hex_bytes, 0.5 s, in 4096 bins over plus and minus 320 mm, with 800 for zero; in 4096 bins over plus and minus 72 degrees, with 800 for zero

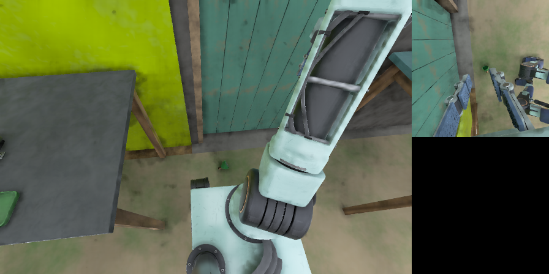R 383 446 532, 0 100 0, 30 0 -95, 40. Base. Head -5 60. Camera 1291, 0 87 50, 100 0 0

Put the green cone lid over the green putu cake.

7FF7FF917800800800B52800800800800800
